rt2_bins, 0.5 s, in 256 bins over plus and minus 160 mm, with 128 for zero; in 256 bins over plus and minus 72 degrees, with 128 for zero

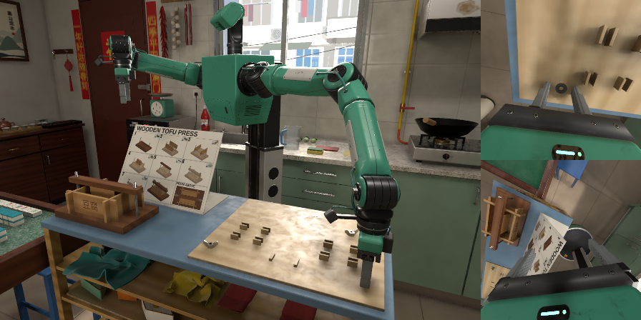R 537 -59 371, 0 -1 -100, -34 -94 1, 110. L 241 903 20, 0 0 -100, -83 -56 1, 44. Base. Camera 825 1280 476, -51 -82 -27, -85 53 0

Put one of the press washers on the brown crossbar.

0 128 128 128 128 128 128 0 127 127 128 128 128 128 235 128 128 128
